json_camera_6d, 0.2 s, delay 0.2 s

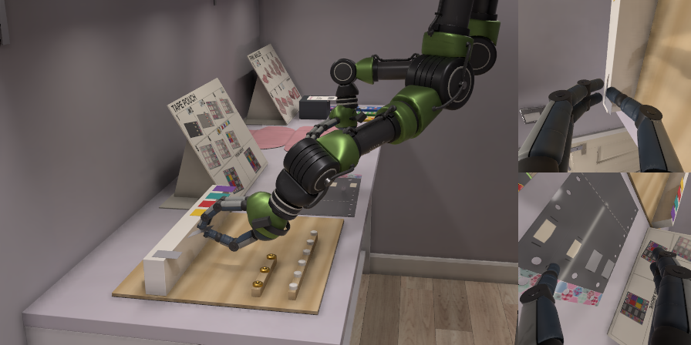R 186 -52 1777, -44 85 -28, -67 -52 -52, 126, tips 0 -75 145, 12 74 147, -12 74 147. L -92 103 1212, -91 22 36, 30 93 21, 3, tips 0 10 145, 12 -10 147, -12 -10 147. Base. Camera 562, -3 -96 -29
{"right": {"position": [0.186, -0.052, 1.777], "rotation": [0.593, 0.043, -0.804, -0.673, -0.523, -0.524], "gripper": 0.126, "thumb": [0.000, -0.075, 0.145], "index": [0.012, 0.074, 0.147], "middle": [-0.012, 0.074, 0.147]}, "left": {"position": [-0.092, 0.103, 1.212], "rotation": [0.286, -0.294, 0.912, 0.302, 0.931, 0.205], "gripper": 0.003, "thumb": [0.000, 0.010, 0.145], "index": [0.012, -0.010, 0.147], "middle": [-0.012, -0.010, 0.147]}, "base": [0.000, 0.000, 0.000]}

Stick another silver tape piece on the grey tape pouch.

{"right": {"position": [0.186, -0.052, 1.777], "rotation": [0.593, 0.043, -0.804, -0.672, -0.523, -0.524], "gripper": 0.126, "thumb": [0.000, -0.076, 0.145], "index": [0.012, 0.074, 0.147], "middle": [-0.012, 0.074, 0.147]}, "left": {"position": [-0.006, 0.064, 1.309], "rotation": [0.584, -0.256, 0.771, 0.341, 0.939, 0.054], "gripper": 0.003, "thumb": [0.000, 0.010, 0.145], "index": [0.012, -0.010, 0.147], "middle": [-0.012, -0.010, 0.147]}, "base": [0.000, 0.000, 0.000]}
